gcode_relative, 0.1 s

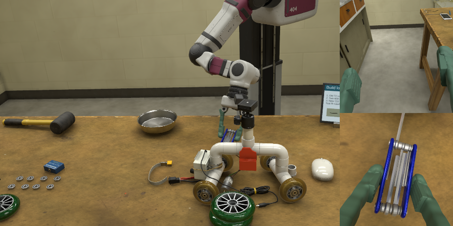R 282 -537 55, 18 -46 -87, -83 -54 11, 36. L 436 474 228, 71 -68 -22, -64 -74 21, 100. Camera 1127 -1279 669, -77 48 -42, 56 82 -9

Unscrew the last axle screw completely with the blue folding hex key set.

T1 G91 G1 X1.3 Y0.8 Z0.1 A-2.1 B3.3 C-0.1 S0.4
